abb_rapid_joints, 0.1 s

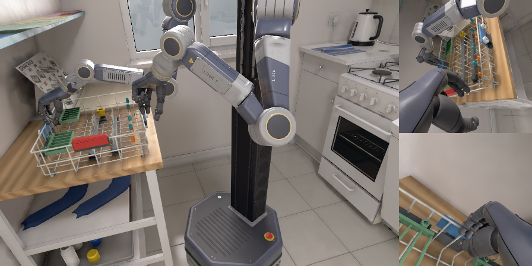R joints 14 21 8 85 -4 -54 2, 586 -383 938, 25 -11 -96, 89 -38 27, 5, tips 15 38 125, 21 58 126, 4 57 126, -13 61 124, -28 58 110. L joints 35 33 -67 121 47 -89 -33, 360 10 1026, 26 1 -96, -6 100 0, 47, tips 15 -16 125, 24 -77 125, 6 -77 125, -10 -40 66, -21 -39 60. Torso joints 667. Base. Camera 648 627 1328, -52 -69 -50, -78 62 -6
T_ROB_R: MoveAbsJ [13.8,21.4,7.5,85.2,-4.4,-54.0,1.9], vmax, fine, tool0;
T_ROB_R: g_MoveTo 5.1;
T_ROB_R: Set_thumb [14.7,37.5,124.8];
T_ROB_R: Set_index [21.0,58.0,126.2];
T_ROB_R: Set_middle [4.1,57.4,126.0];
T_ROB_R: Set_ring [-13.0,61.1,123.5];
T_ROB_R: Set_little [-27.9,58.4,109.6];
T_ROB_L: MoveAbsJ [34.7,33.4,-67.5,121.0,47.4,-88.6,-33.5], vmax, fine, tool0;
T_ROB_L: g_MoveTo 46.7;
T_ROB_L: Set_thumb [15.3,-15.8,124.7];
T_ROB_L: Set_index [23.8,-77.5,125.4];
T_ROB_L: Set_middle [6.2,-77.5,125.3];
T_ROB_L: Set_ring [-9.6,-40.1,65.7];
T_ROB_L: Set_little [-21.0,-39.3,59.6];
Set_torso [667.4];
Set_base [0.0,0.0,0.0];

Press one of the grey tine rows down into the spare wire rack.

T_ROB_R: MoveAbsJ [13.5,19.7,7.5,86.0,-4.1,-53.2,2.0], vmax, fine, tool0;
T_ROB_R: g_MoveTo 21.1;
T_ROB_R: Set_thumb [14.4,37.5,124.2];
T_ROB_R: Set_index [21.7,67.2,128.2];
T_ROB_R: Set_middle [2.1,79.4,131.7];
T_ROB_R: Set_ring [-13.0,58.7,122.5];
T_ROB_R: Set_little [-27.8,58.4,109.6];
T_ROB_L: MoveAbsJ [34.3,33.7,-67.2,120.6,47.6,-88.5,-33.4], vmax, fine, tool0;
T_ROB_L: g_MoveTo 46.5;
T_ROB_L: Set_thumb [15.9,-16.1,124.4];
T_ROB_L: Set_index [24.0,-78.1,125.2];
T_ROB_L: Set_middle [6.1,-77.7,125.2];
T_ROB_L: Set_ring [-9.7,-40.1,65.7];
T_ROB_L: Set_little [-20.8,-39.3,59.7];
